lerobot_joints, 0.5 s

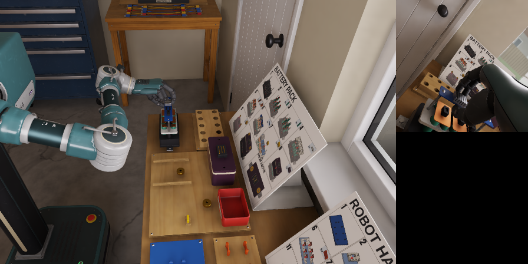R joints 70 4 -91 108 0 -103 90, 518 160 118, 54 -1 -84, 84 3 54, 24, tips 15 27 124, 24 66 125, 6 66 125, -10 43 56, -22 42 51. Torso joints 600. Camera 563 -749 758, 6 75 -65, 100 -6 2
{"j1.pos": 69.7, "j2.pos": 4.4, "j3.pos": -91.3, "j4.pos": 108.4, "j5.pos": -0.5, "j6.pos": -103.4, "j7.pos": 89.7, "grip.pos": 25, "thumb_x.pos": 14.7, "thumb_y.pos": 27.3, "thumb_z.pos": 124.1, "index_x.pos": 23.8, "index_y.pos": 66.1, "index_z.pos": 125.0, "middle_x.pos": 5.8, "middle_y.pos": 66.3, "middle_z.pos": 125.1, "ring_x.pos": -10.1, "ring_y.pos": 43.0, "ring_z.pos": 56.1, "little_x.pos": -21.7, "little_y.pos": 41.6, "little_z.pos": 50.8, "t1.pos": 599.7}

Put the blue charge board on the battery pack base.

{"j1.pos": 69.2, "j2.pos": 4.5, "j3.pos": -91.7, "j4.pos": 108.2, "j5.pos": -1.0, "j6.pos": -103.1, "j7.pos": 90.0, "grip.pos": 10, "thumb_x.pos": 15.8, "thumb_y.pos": 37.3, "thumb_z.pos": 121.5, "index_x.pos": 23.5, "index_y.pos": 61.0, "index_z.pos": 123.4, "middle_x.pos": 6.3, "middle_y.pos": 61.5, "middle_z.pos": 123.7, "ring_x.pos": -10.3, "ring_y.pos": 43.3, "ring_z.pos": 56.0, "little_x.pos": -21.4, "little_y.pos": 41.5, "little_z.pos": 50.8, "t1.pos": 599.7}
